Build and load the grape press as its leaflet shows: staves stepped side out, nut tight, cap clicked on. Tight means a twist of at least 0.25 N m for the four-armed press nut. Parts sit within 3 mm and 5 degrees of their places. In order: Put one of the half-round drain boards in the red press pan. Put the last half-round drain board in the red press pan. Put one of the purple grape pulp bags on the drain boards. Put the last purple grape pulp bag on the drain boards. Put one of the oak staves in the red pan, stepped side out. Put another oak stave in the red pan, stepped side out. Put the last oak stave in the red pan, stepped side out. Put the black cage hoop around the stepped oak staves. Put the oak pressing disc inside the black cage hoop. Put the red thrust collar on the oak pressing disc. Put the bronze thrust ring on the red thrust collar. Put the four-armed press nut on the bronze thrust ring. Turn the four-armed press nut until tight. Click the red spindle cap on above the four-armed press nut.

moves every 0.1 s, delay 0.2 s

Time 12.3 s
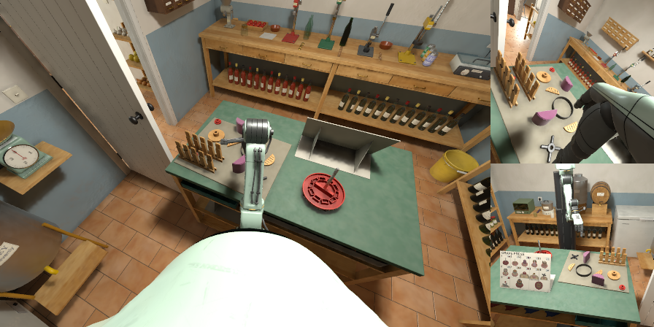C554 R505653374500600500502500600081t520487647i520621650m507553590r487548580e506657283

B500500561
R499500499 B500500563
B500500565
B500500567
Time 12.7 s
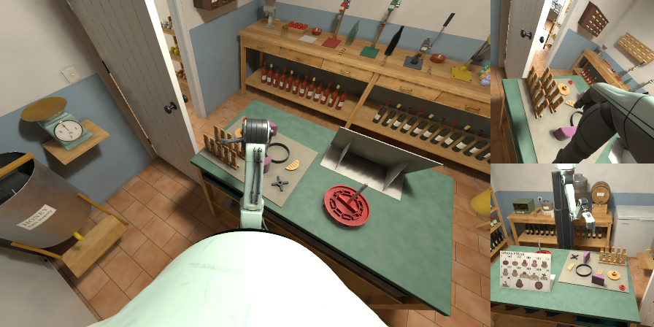C554 R505653374500600500502500600081t520487647i520621650m507553590r487548580e506657283

B500500568
B500500567
B500500566
B500500564
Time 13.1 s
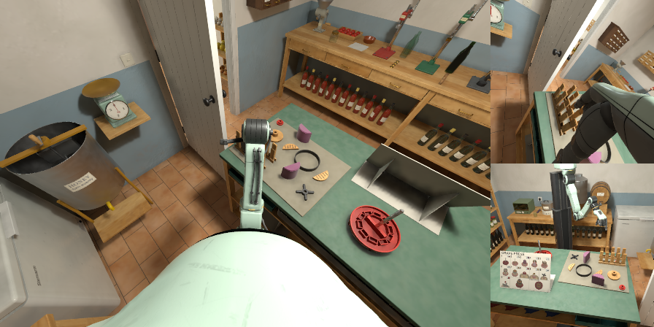C554 R504653373500600500502500600081t520487647i520621650m507553590r487548580e506657283

B500500562
B500500559
B500500555
B500500549
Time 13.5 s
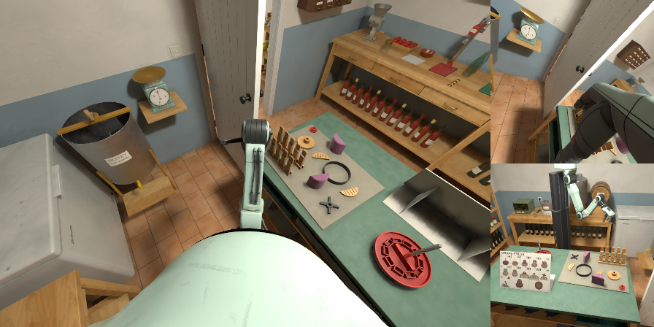C554 R504653373500600500502500600081t520487647i520621650m507553590r487548580e506657283

R501500500 B500500544
B500500539
B500500534
B500500527
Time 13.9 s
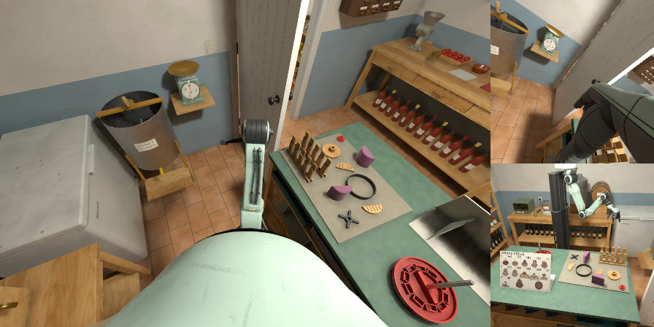C554 R505653374500600500502500600081t520487647i520621650m507553590r487548580e505657283

B500500520
R501500500 B500500512
R502500500 B500500505
B504500501
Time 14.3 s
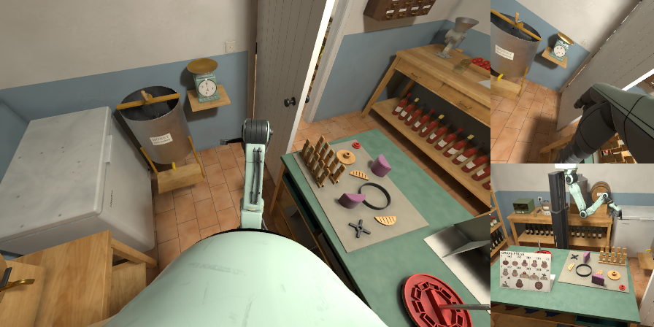C554 R505653374500600500502500600081t520487647i520621650m507553590r487548580e505657283

B512500500
B522500500
B532500499
B541500499
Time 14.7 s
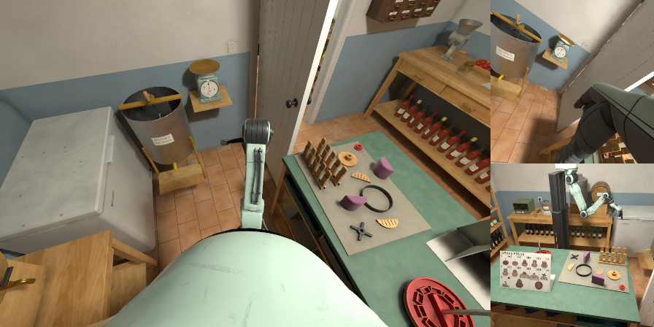C553 R505653374500600500502500600081t520487647i520621650m507552590r487548580e504657283

R500501503 B548500499
B552500499
B556500500
B558500500
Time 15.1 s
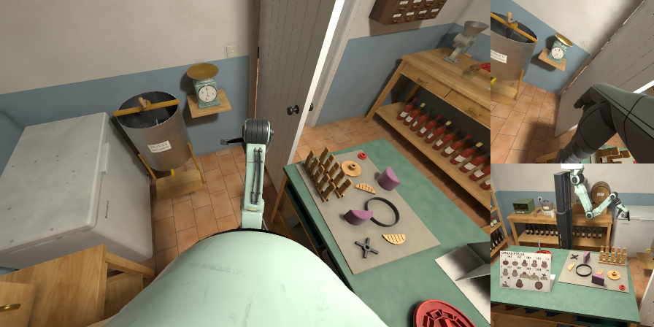C554 R505653374500600500502500600081t520487647i520621650m507552590r487548580e504657280

B558500499
B557500499
B553500500
B547500500
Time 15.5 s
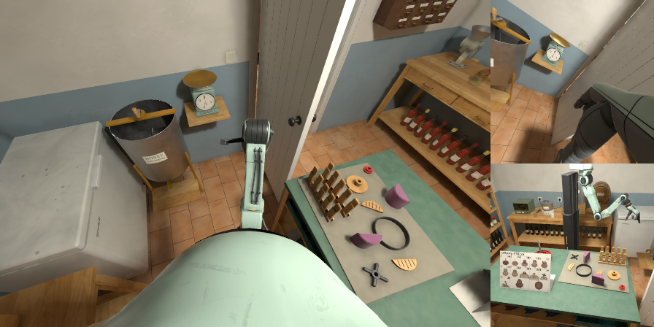C554 R505653373500600500502500600081t520487647i520621650m507552590r487548580e505657280

B540500500
B532500500
B522500500
B512500499
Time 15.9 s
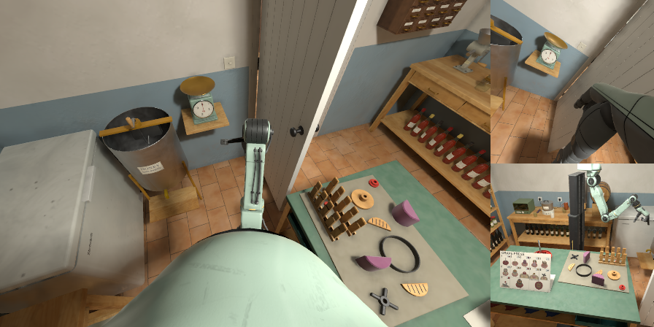C554 R505654373500600500502500600081t520487647i520621650m507553590r487548580e505657281

B504500498
B500500494
B499500486
B500500478
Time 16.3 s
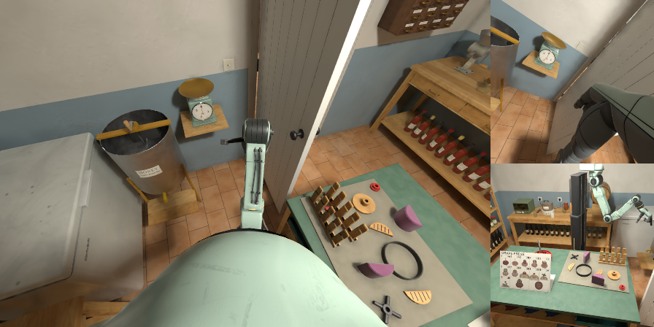C554 R505653373500600500502500600081t520487647i520621650m507552590r487548580e504657283

B500500471
R502501501 B500500464
B500500457
B500500452
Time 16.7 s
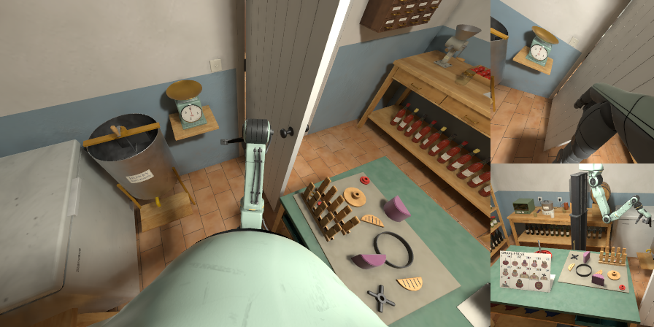C554 R505653373500600500502500600081t520487647i520621650m507552590r487548580e504657283

B500500447
B500500443
R501500501500501500500 B500500439
B500500436
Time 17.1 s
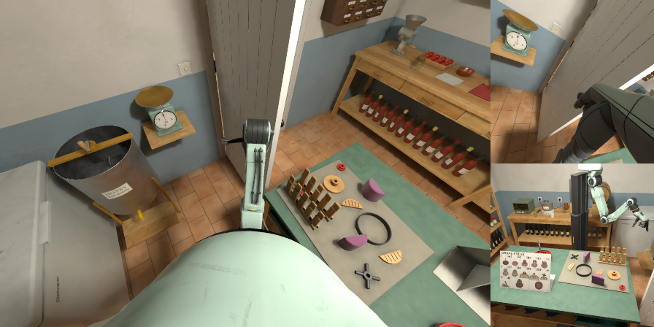C554 R505653374500600500502500600081t520487647i520621650m507552590r487548580e503657283

B500500434
B500500433
B500500434
B500500435
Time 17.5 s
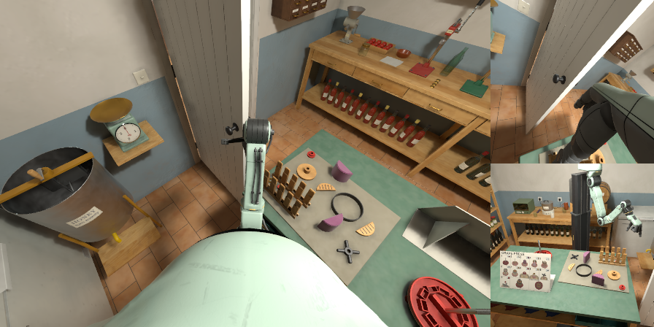C554 R505653374500600500503500600081t520487647i520621650m507553590r487548580e503657283

B500500437
B500500440
B500500443
B500500447
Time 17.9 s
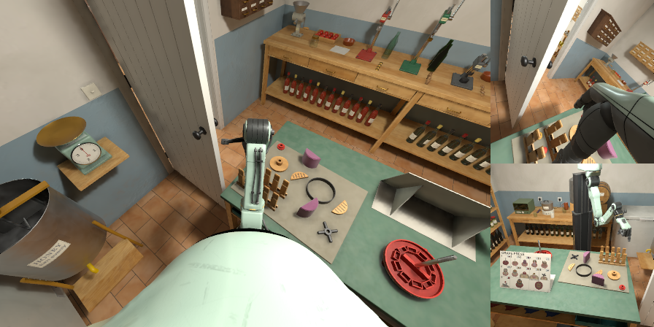C554 R505653374500600500503500600081t520487647i520621650m507552590r487548580e503657283

B500500453
R499500500 B500500459
B500500465
B500500472
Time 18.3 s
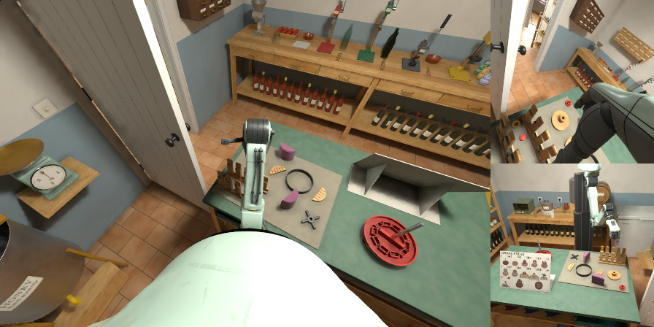C554 R505653374500600500503500600081t520487647i520621650m507552590r487548580e504657283

R499500500 B500500479
B500500487
R498500500500499500500 B501500494
B507500499
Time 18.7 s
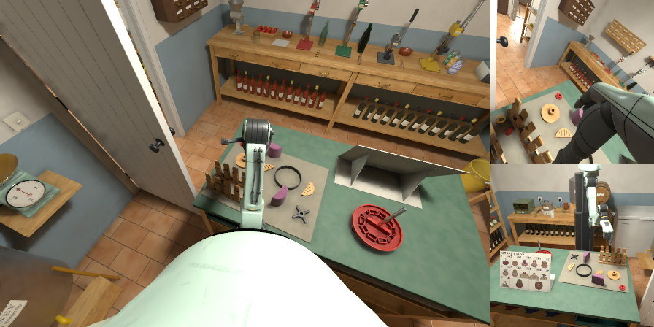C554 R505653374500600500503500600081t520487647i520621650m507552590r487548580e504657283

B519500501
B527500501
B525500500
B514500500
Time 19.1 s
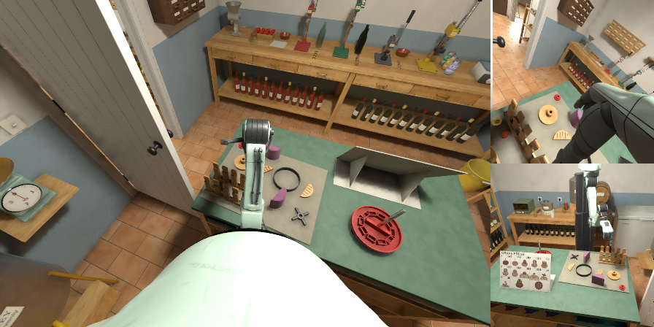C553 R505653374500600500502500600081t520487647i520621650m507552590r487548580e505657283

hold
hold
hold
hold
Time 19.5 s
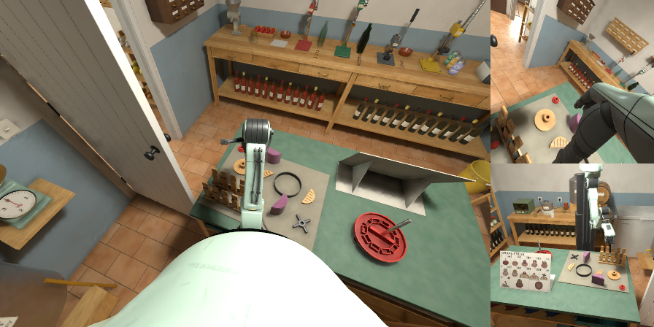C554 R505654373500600499502501600081t520487647i520621650m507552590r487548580e505657282

hold
hold
hold
hold
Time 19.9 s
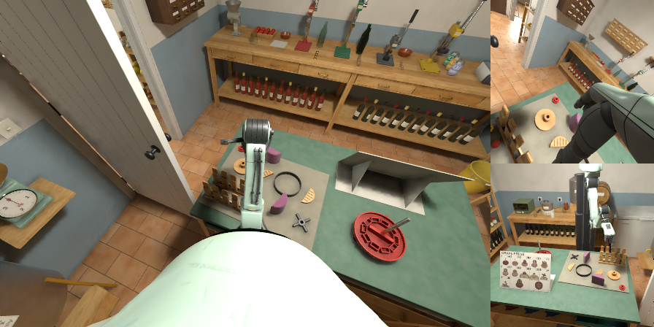C554 R505654373500600500502500600081t520487647i520621650m507552590r487548580e505657282

hold
R508505500500502501500t500501500i499500500
R517512498500504502500t500504501
R528518493500507503500t500504501
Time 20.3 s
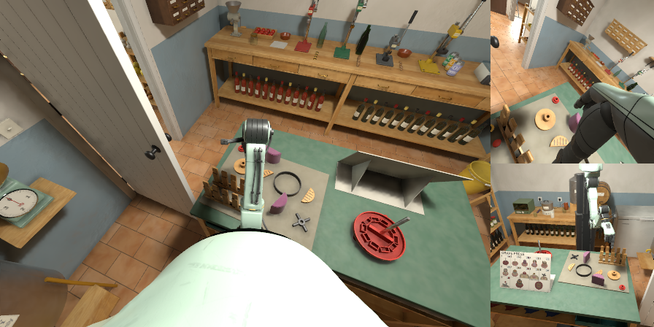C554 R505653374500600500503500600081t520487647i520621650m507552590r487548580e505657284

R539523489500509504500i501500500
R547528488501511505500
R551532488501513505500
R551534488501513504500
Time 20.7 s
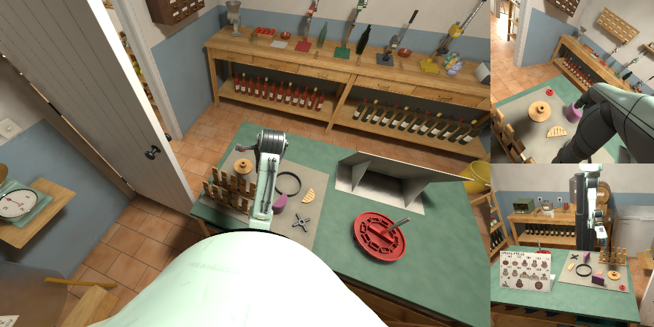C554 R519662370494600500514501599077t520491648i519620650m507552590r487548580e508660277

R551535488502513504500
R551535487502512504500
R550536487502512504500
R550537487503513504500
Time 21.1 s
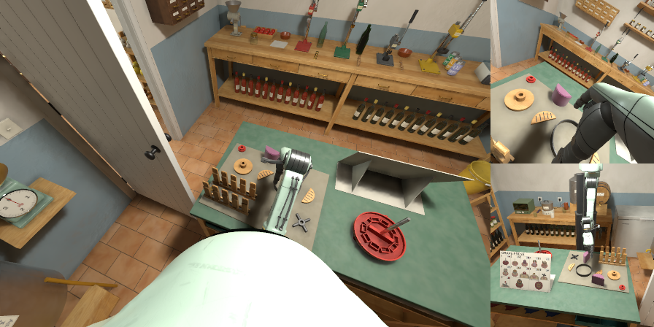C554 R541677365487599504533501594076t520491649i520620650m507552590r487548580e513663265

R550536488503513504500
R551535487503513503500
R550534487503513503500
R542532489503511503500
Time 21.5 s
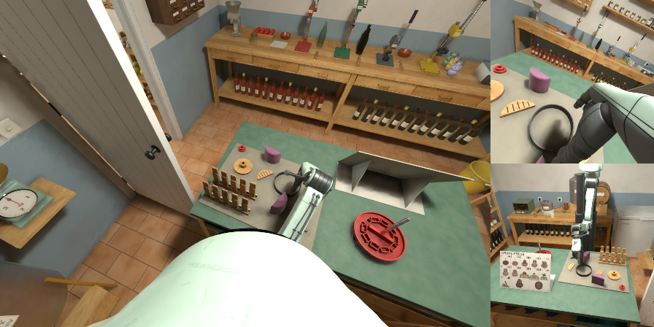C554 R563693360480597511550501587076t520491649i520620650m507552590r487548580e515664259

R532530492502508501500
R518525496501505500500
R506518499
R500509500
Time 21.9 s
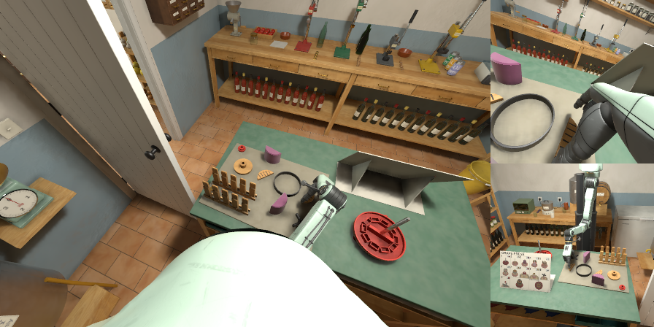C554 R580707356477596517562501579076t520491649i520620650m507552590r487548580e519664258

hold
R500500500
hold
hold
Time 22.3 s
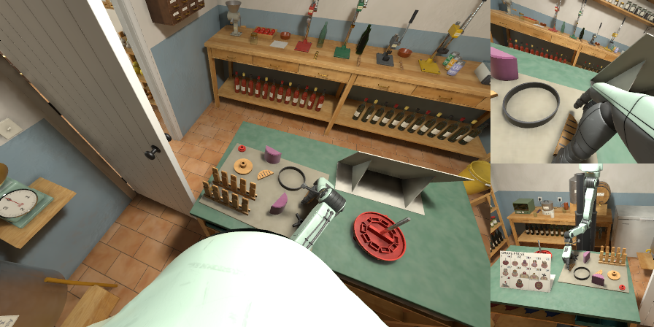C554 R581710356478596517563500578076t520491649i520620650m507552590r487548580e519664257

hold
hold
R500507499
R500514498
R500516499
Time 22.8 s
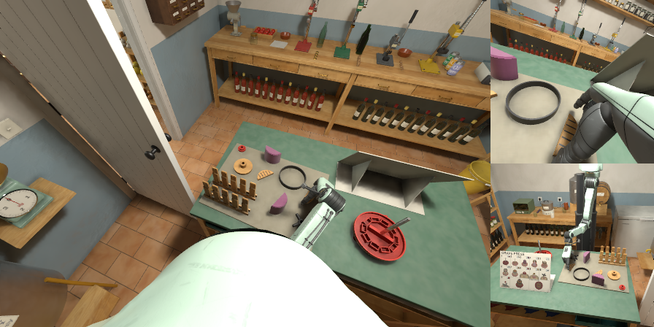C554 R581710356478596517563500578076t520491649i520620650m507552590r487548580e519664257

R500514500
R500508500
hold
hold
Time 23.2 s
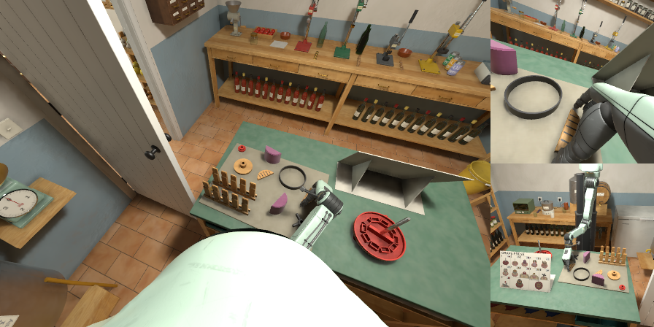C554 R581717355478596517563500578076t520491649i520620650m507552590r487548580e519664257

Rt500503500i500498500
Rt500506500i500495500
Ri500495500
Rt500505500i500495500
Rt500505500i500495500
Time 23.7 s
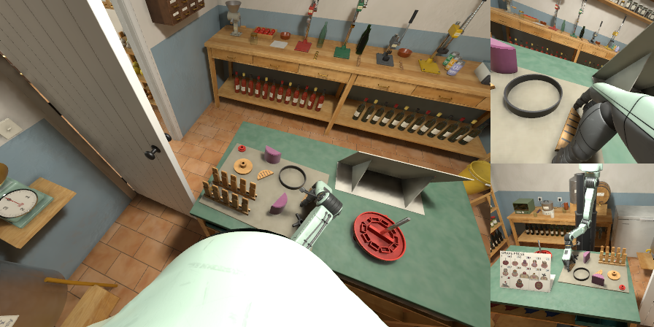C554 R581717355478596517563500578072t520495649i520617650m507552590r487548580e519664257

Rt500505500i500495500
Rt499505500i499495500
Rt500504500i500497500
Rt500509501i500491501m501500497r500500497
Rt501515501i501485501m501499496r500500496
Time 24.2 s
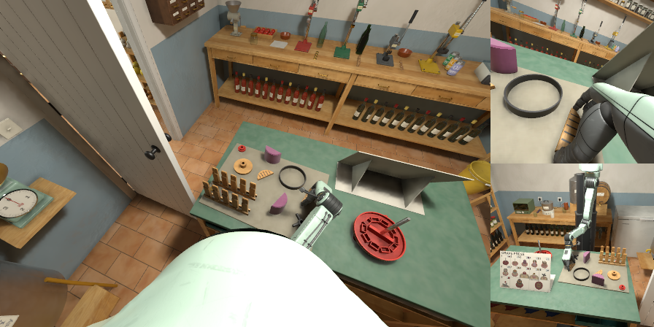C554 R581717355478596517563500578062t519501648i519611650m507552590r487548580e519664257

Rt501516501i501484501m500500496
Rt501517501i501483501m500500496r500500497
Rm500500496r500500497
Rm500500496r500500497
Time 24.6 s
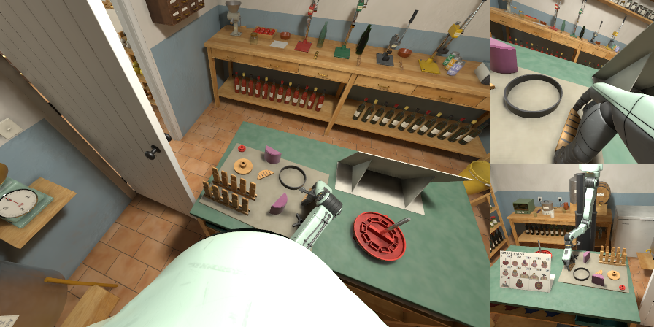C554 R581717355478596517563500578060t520502649i520609650m508552586r487548576e519664257

Rt500517500m500500496r500501497
R500499500m500500496r500501497
R500493500
R500486500m500501497r500501497
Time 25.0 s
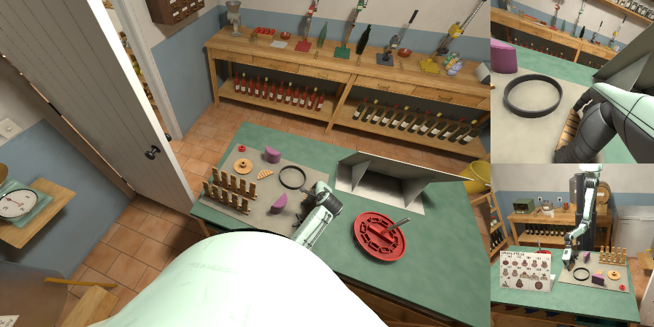C554 R581717355478596517563500578060t519502649i519609650m508552580r487549572e519664257

R500484500
R500486500
R500491500m500501499r500502499
hold
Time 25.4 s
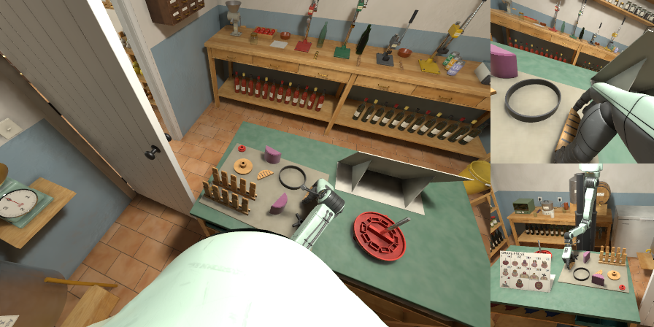C554 R581712355479596517563500578060t519502649i519609650m508553577r487550569e519664257

hold
hold
R504498495500504500500
R510496488500508500500
R517494480500514500500
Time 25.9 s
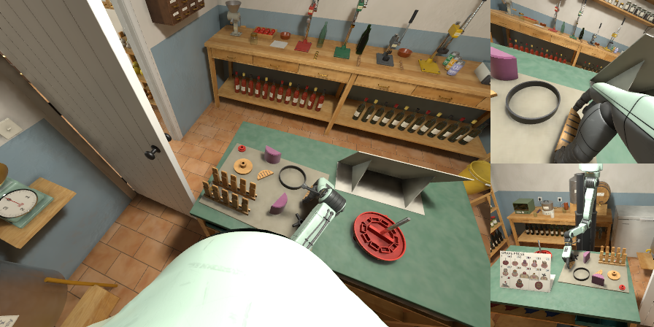C554 R581710355478596517563500578061t519502649i519609650m508554576r486552568e519664257

R523491473500520500500
R528490468499524500500
R531489465499526499500
R532490464499527499500
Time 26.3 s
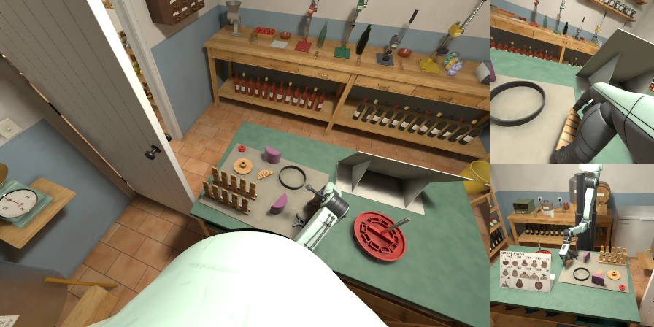C554 R588708347482596522577500563061t519502649i519609650m508554576r486552568e516665253

R533492463499528500500
R532493463499528500500
R530494462498528500500
R527496462498528500500
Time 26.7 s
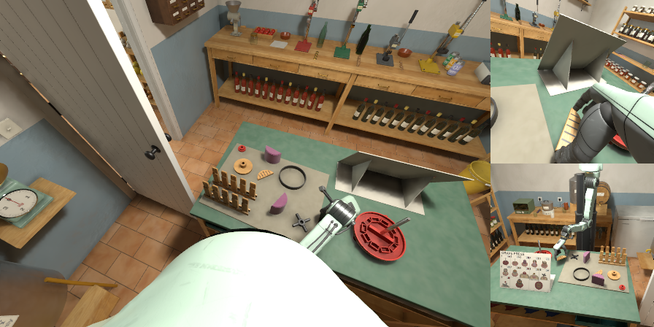C554 R603703332492596527596501527061t519502649i519609650m508554576r486552568e515666250

R526497462498528499500
R528496465498528499500
R533496468499528500500
R539496473499527500500
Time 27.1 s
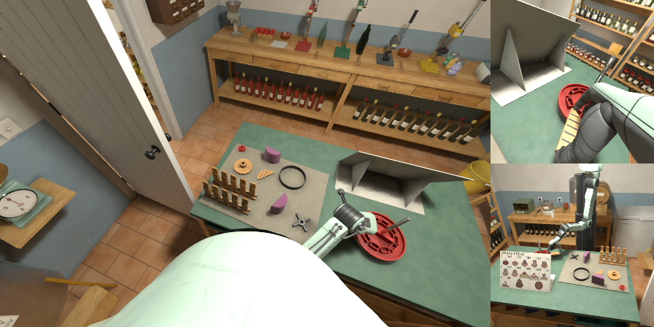C554 R615701315503596526599501485061t519502649i519609650m508554576r486552568e516666249

R543496479499526500500
R540498486499522500500
R533501492499516500500
R521506499499509500500
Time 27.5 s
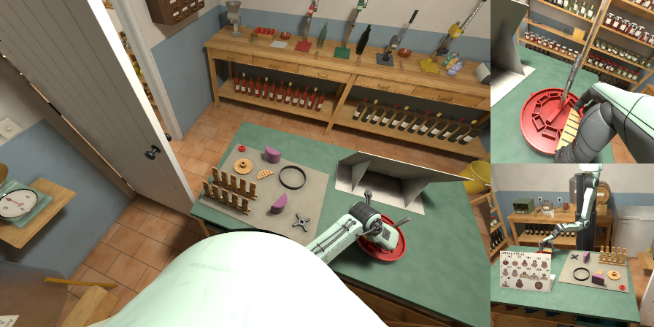C554 R632700302513596523585501447061t519502649i519609650m508554576r486552568e526663255

R511509504499504499500
R504506504
hold
hold
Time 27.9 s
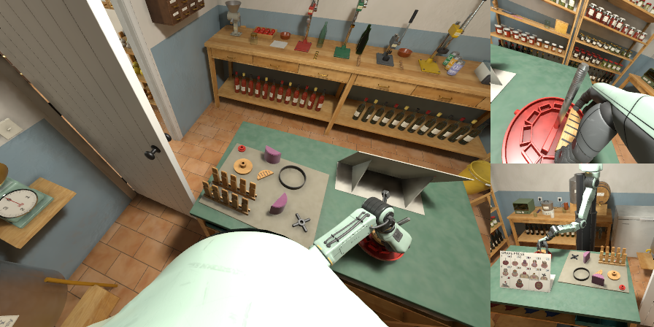C554 R643702301516597520575501434061t519502649i519609650m508554576r486552568e535659261

hold
hold
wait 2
R500503501
R501506503501500499500
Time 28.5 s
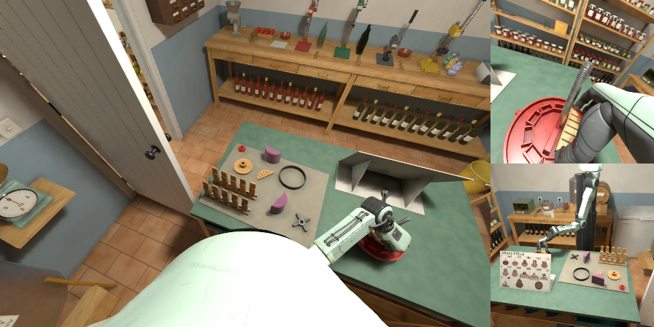C554 R643703301517597520575500434061t519502649i519609650m508554576r486552568e536659261

R501506502
R500507501
R500508500
R500507500
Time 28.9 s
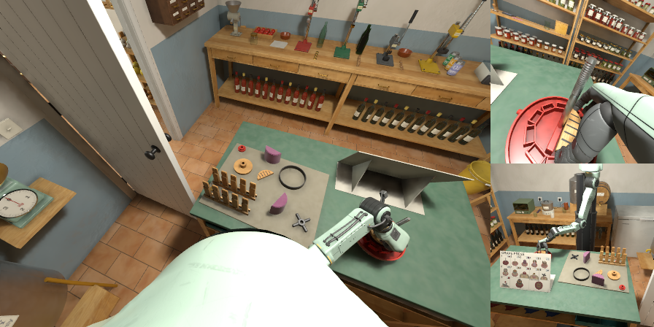C554 R643705302518596521575500434061t519502649i519609650m508554576r486552568e535659261

hold
hold
hold
Rt500508501i500492501
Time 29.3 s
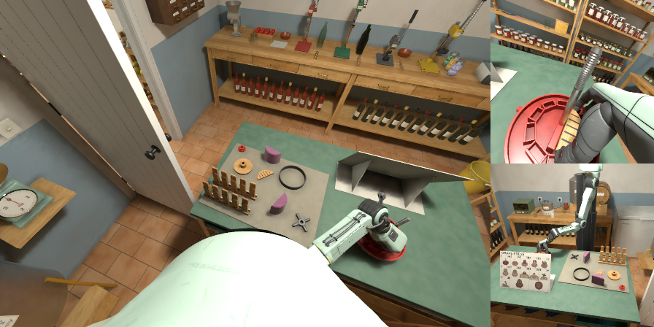C554 R643707302518596521575500434061t519502649i519609650m508554576r486552568e535659261

Rt499500500i500499500
Rt500499500i500501500
hold
Rt501500500i500501500
Rt500496500i500504500m500499505r500498504
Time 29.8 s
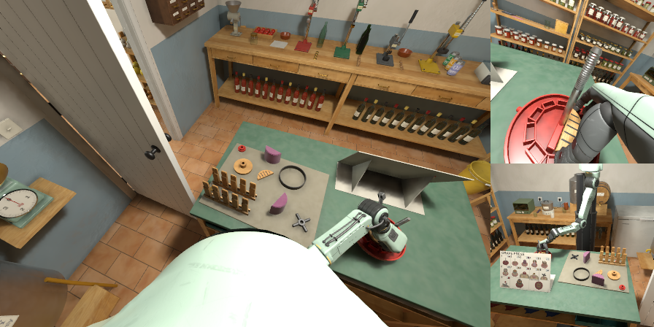C554 R643707302518596521575500434063t519501649i519611650m508554576r486552568e535659261

Rt500494500i500506500m500500507r500499506
R500501500m500500507r500499506
Rm500500507r500499506
Rm500499506r500498505
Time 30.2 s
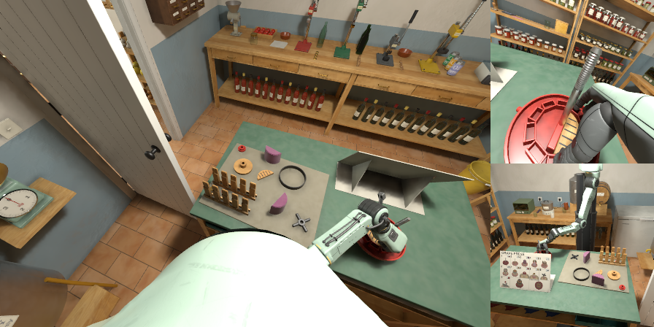C554 R643707302518596521575500434070t519496649i519616650m508554582r487551573e535659261

R500496500r500498504
R500490500m500499502
R500486500r500500501
R500486500m500500501r500500501
